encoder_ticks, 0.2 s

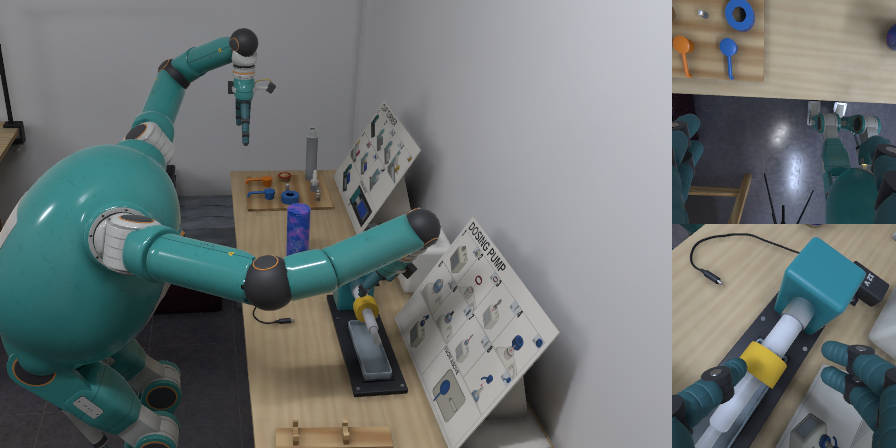R joints 108 71 -63 67 126 -97 -14, 578 -241 151, -18 53 -83, 78 59 21, 59, tips 0 -38 145, 12 38 146, -12 38 147. L joints 149 109 -79 120 -54 115 -40, 334 348 273, 0 0 -100, 0 -100 0, 126, tips 0 75 145, 12 -74 147, -12 -74 147. Torso joints 359. Base. Camera 246 -1450 938, 17 87 -46, 98 -16 6
3281,2856,1331,2809,3479,946,1891,59,0,-38,145,12,38,146,-12,38,147,3746,3291,1146,3418,1430,3357,1598,126,0,75,145,12,-74,147,-12,-74,147,359,0,0,2048

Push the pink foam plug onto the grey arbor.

3323,2820,1322,2787,3419,908,1831,59,0,-39,145,12,37,146,-12,38,147,3746,3291,1146,3418,1430,3357,1598,126,0,75,145,12,-74,147,-12,-74,147,359,0,0,2048
